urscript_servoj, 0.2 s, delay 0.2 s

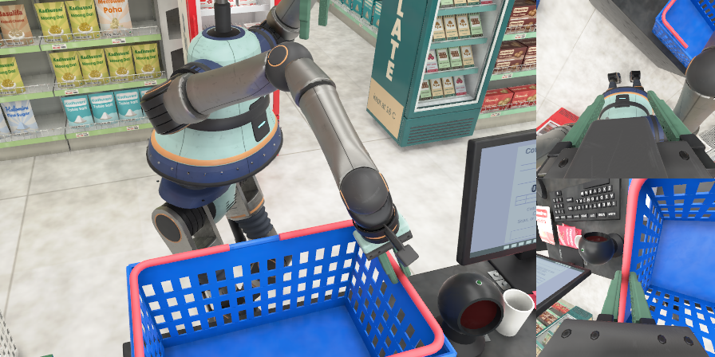R joints 120 -10 132 71 75 72 -6, 591 -300 242, 30 30 -91, -64 -64 -42, 14. L joints 146 0 -86 62 -38 115 -104, 283 -30 550, 0 0 -100, 0 -100 0, 80. Torso joints 371. Camera 658 -907 874, -38 70 -60, 88 48 0
servoj([2.0865, -0.1771, 2.2997, 1.2392, 1.3056, 1.2507, -0.1009]) # right
rq_move(212) # right
servoj([2.5565, -0.0032, -1.5073, 1.0764, -0.6546, 2.0084, -1.8091]) # left
rq_move(0) # left
set_torso([0.371])

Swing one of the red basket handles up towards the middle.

servoj([2.1056, -0.1772, 2.2854, 1.2299, 1.2932, 1.2707, -0.0888]) # right
rq_move(224) # right
